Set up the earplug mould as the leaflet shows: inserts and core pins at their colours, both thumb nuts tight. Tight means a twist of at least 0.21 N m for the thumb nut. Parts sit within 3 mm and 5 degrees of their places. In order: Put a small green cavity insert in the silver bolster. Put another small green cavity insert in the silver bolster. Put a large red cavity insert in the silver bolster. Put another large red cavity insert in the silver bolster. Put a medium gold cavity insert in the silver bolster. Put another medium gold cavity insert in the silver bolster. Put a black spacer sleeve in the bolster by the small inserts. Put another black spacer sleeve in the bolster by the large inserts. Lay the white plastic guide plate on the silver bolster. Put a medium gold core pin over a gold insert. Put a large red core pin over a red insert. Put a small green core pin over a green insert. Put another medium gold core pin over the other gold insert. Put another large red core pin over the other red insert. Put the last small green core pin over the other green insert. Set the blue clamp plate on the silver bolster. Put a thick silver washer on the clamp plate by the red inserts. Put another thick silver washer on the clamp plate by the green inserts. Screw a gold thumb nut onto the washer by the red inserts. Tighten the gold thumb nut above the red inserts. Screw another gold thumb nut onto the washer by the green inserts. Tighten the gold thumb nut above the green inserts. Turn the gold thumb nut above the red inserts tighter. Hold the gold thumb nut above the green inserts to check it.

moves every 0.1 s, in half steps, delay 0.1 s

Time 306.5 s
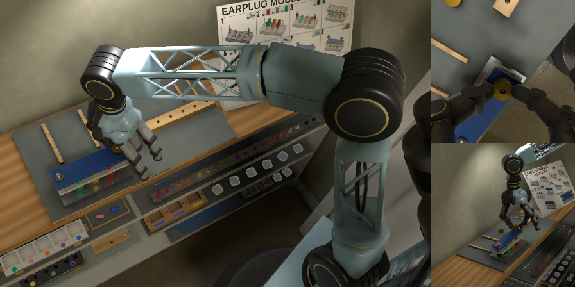C560 R472750389500600500588500452022t500476675i530594676m500521677r470595676e577643359

R500502500
hold
R500504500
R502504501
hold
R500504500
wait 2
R500504500500520500500
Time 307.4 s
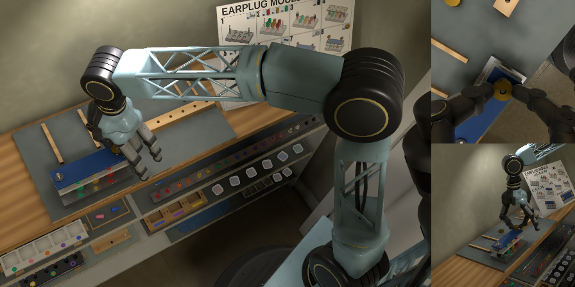C560 R472751389500600500588500452022t500476675i530594676m500521677r470595676e577643359

R500504500500542500500
R500504500500564500500
R500504500500580500500
R500504500500586500500
R500504500500586500500
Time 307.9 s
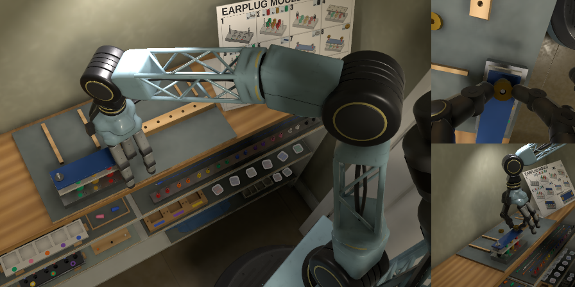C560 R472751389500600500553500415022t500476675i530594676m500521677r470595676e576643356

R500504500500586500500
R502504501500586500500
R502502501500586500500m500478491
R500502500500584500500
R500502500500584500500
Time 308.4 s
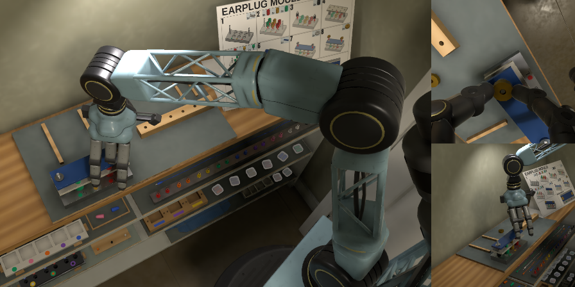C560 R472751389500600500476500403022t500476675i530594676m500521677r470595676e575642353

R500502500500586500500
R502504501498582499500
R502502501498568499500
R501502498500550500500
R503502499500526500500
